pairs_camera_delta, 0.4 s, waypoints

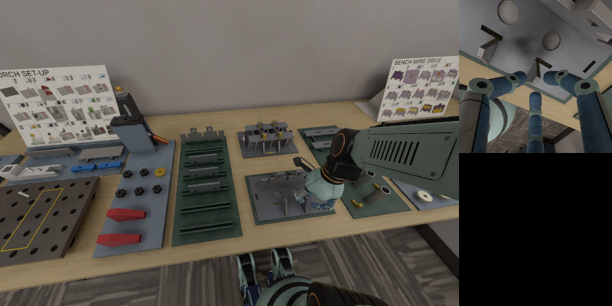R 260 152 502, 1 64 77, 99 -12 10, 26, tips 0 -21 146, 18 10 147, -18 10 146. Base. Camera 536, 0 -64 -77

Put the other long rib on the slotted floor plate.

position x=-49 y=-66 z=-17 rotation rx=+0.0 ry=-7.1 rz=-8.7 grip=+4 thumb thumb_x=+0 thumb_y=-2 thumb_z=+0 index index_x=+2 index_y=+1 index_z=+0 middle middle_x=-2 middle_y=+1 middle_z=+0 | base forward=+0 left=+0 turn_left=+0.0
